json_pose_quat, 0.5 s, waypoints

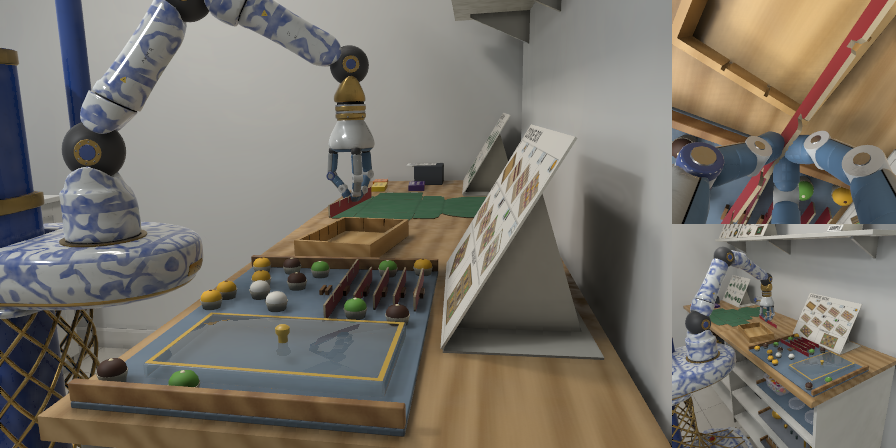R 528 139 135, 0 -1 -100, 99 -14 0, 0, tips 0 -8 145, 5 5 144, -5 5 143. Base. Camera 729 -1019 307, -20 96 -19, 98 19 -4
{"arm": {"position": [0.528, 0.139, 0.135], "rotation": [0.001, 0.755, 0.656, -0.003], "gripper": 0.000, "thumb": [0.000, -0.008, 0.145], "index": [0.005, 0.005, 0.144], "middle": [-0.005, 0.005, 0.143]}, "base": [0.000, 0.000, 0.000]}

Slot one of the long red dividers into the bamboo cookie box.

{"arm": {"position": [0.532, 0.264, 0.144], "rotation": [0.002, 0.772, 0.635, 0.000], "gripper": 0.024, "thumb": [0.000, 0.015, 0.130], "index": [-0.021, -0.012, 0.121], "middle": [0.018, -0.011, 0.122]}}
